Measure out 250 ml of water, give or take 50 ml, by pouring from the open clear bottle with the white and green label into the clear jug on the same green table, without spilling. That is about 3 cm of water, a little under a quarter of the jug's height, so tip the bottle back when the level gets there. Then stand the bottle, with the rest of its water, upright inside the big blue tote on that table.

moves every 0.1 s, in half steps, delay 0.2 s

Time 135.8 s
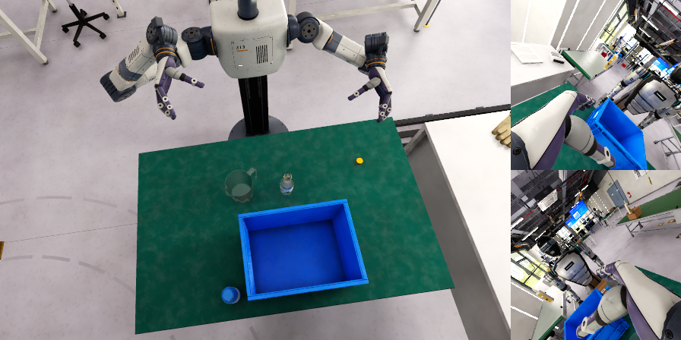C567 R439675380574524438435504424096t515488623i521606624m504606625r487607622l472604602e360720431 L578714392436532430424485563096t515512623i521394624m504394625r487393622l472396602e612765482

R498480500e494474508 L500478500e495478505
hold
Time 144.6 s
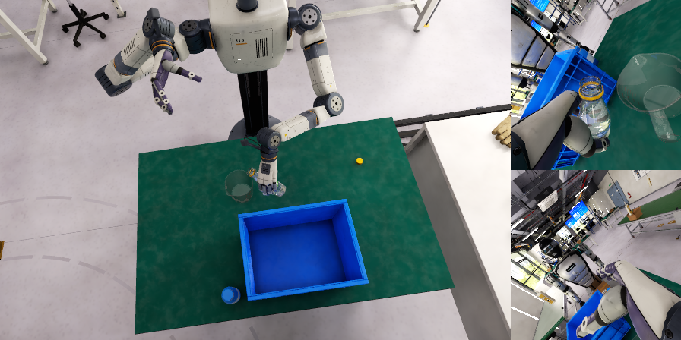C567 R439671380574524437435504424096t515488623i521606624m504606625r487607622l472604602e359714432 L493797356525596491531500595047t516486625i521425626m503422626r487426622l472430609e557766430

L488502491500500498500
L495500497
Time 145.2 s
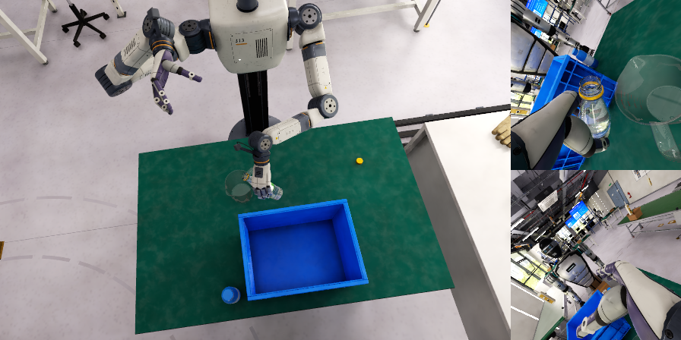C567 R439670380574524438435504424096t515488623i521606624m504606625r487607622l472604602e359714432 L491798354527596491531500595047t516486625i521425626m503422626r487426622l472431609e553765428

hold
hold
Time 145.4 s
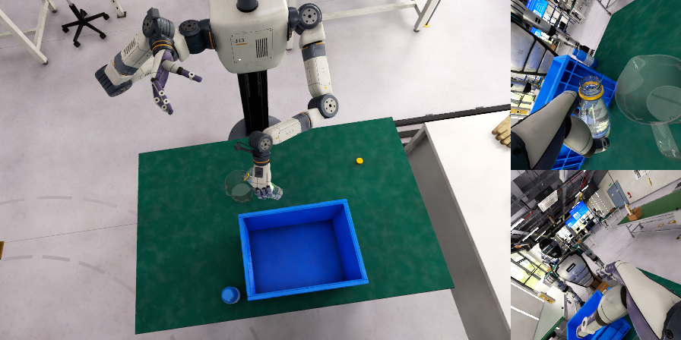C567 R439670380574524438435504424096t515488623i521606624m504606625r487607622l472604602e359714432 L491798354527596491531500595047t516486625i521425626m503422626r487426622l472431609e553765428

hold
hold
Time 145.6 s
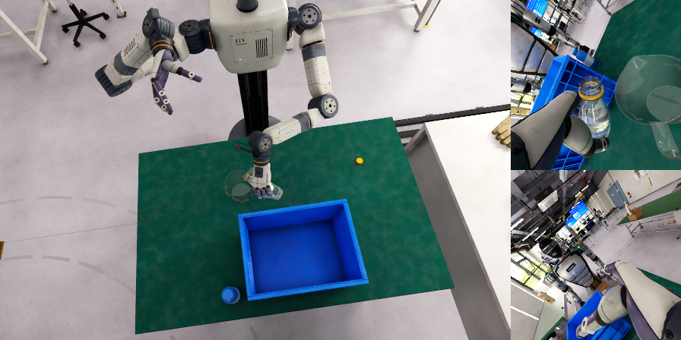C567 R439670380574524438435504424096t515488623i521606624m504606625r487607622l472604602e359714432 L491798355527596491531500595047t516486625i521425626m503422626r487426622l472431609e553765428

hold
L503498497494504491500
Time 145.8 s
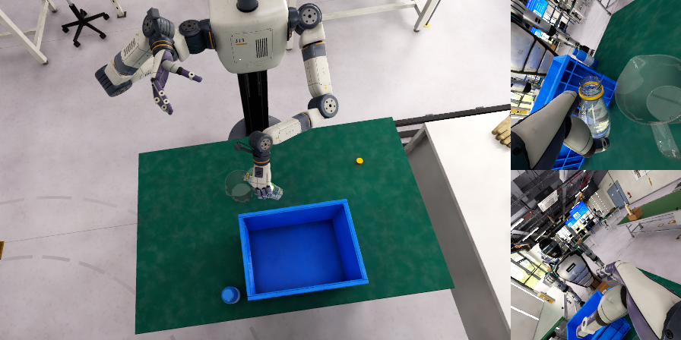C567 R439670380574524438435504424096t515488623i521606624m504606625r487607622l472604602e359714432 L491798355527596491531500595047t516486625i521425626m503422626r487426622l472431609e553765428

L506498492488508482500
L506498492487508478500
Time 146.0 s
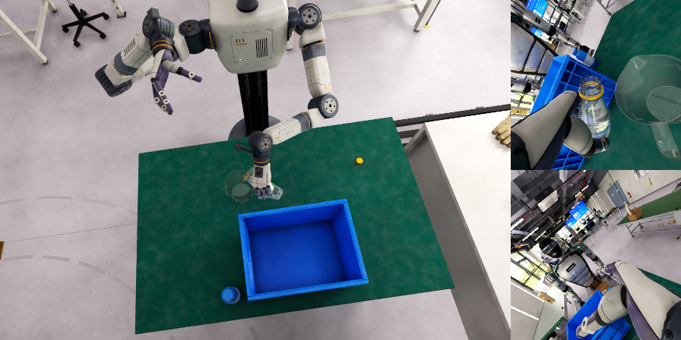C567 R439671380574524438435504424096t515488623i521606624m504606625r487607622l472604602e359714432 L491798354530595488533501594047t516486625i521425626m503422626r487426622l472431609e553765428

L507502496491504478500
L508502498492502475500
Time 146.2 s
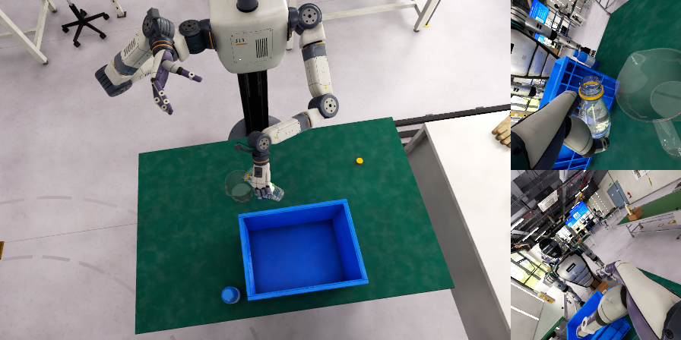C567 R439670380574524438435504424096t515488623i521606624m504606625r487607622l472604602e359714432 L492798353537591483535503594047t516486625i521425626m503422626r487426621l472431609e554765428

L506502499493500477500
L504498499494500481500
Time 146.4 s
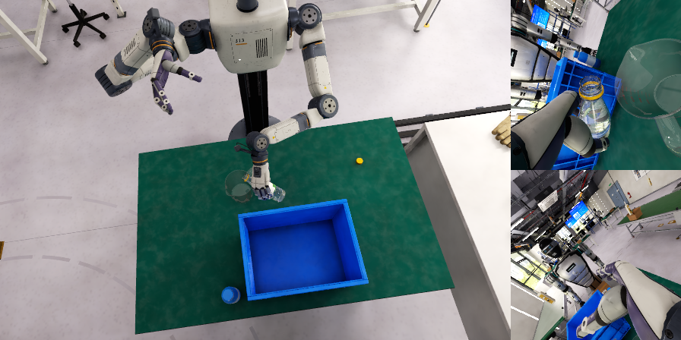C567 R439670380574524437435504424096t515488623i521606624m504606625r487607622l472604602e359714432 L493798353543589482536502593047t516486625i521425626m503422626r487426621l472431609e553764427

L502498501495500487500
L502498500495500489500
